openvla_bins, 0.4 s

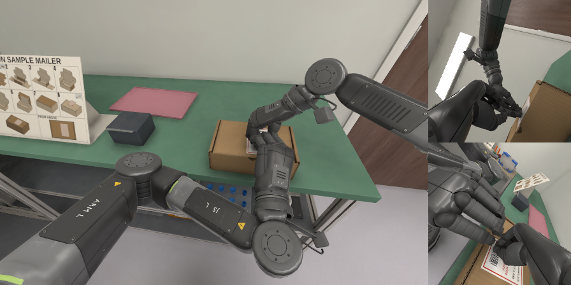R 130 8 498, 3 73 69, -98 -11 15, 0, tips 13 51 122, 22 51 125, 4 52 125, -13 51 122, -28 53 109. L 122 19 432, -13 -29 95, -39 89 22, 13, tips 15 -33 124, 21 -60 125, 4 -61 125, -13 -61 122, -27 -63 110. Base. Head 9 34. Camera 446, -3 -72 -69

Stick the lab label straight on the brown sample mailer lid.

166 98 102 130 135 140 0 125 101 141 129 143 134 127 138 131 128 133 128 128 131 128 108 116 121 86 158 122 53 128 132 128 128 124 128 128 123 127 128 124 128 128 124 128 128 128 128 128 128
